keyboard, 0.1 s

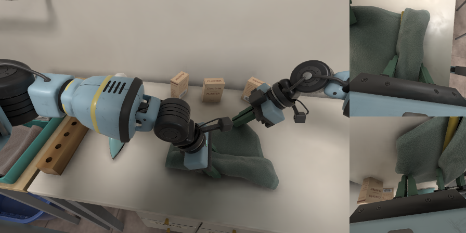R 192 399 333, -56 83 9, -15 0 -99, 5. L 113 437 211, 56 83 -6, -15 2 -99, 49. Base. Head 9 49. Camera 1281, 0 75 66, 100 0 0

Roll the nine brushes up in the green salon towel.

R> a1 r6 s4 z2 L> x1
